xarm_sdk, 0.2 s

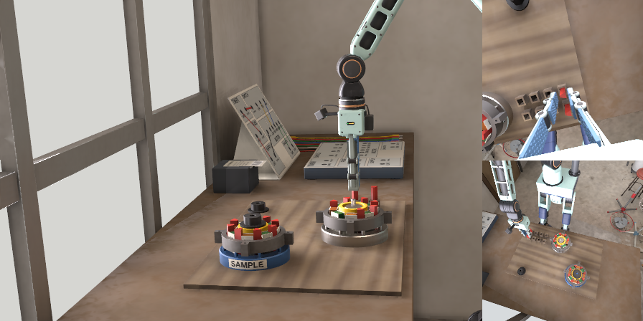R 446 -61 77, 0 0 -100, 1 -100 0, 25. Base. Camera 272 1652 495, 26 -95 -20, -97 -25 -6
arm.set_servo_cartesian([446.3, -61.1, 76.9, -180.0, 0.0, 0.6])
arm.set_gripper_position(153)
base.move(0.0, 0.0, 0.0)

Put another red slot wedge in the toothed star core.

arm.set_servo_cartesian([446.3, -61.0, 77.6, -180.0, 0.0, 0.7])
arm.set_gripper_position(0)
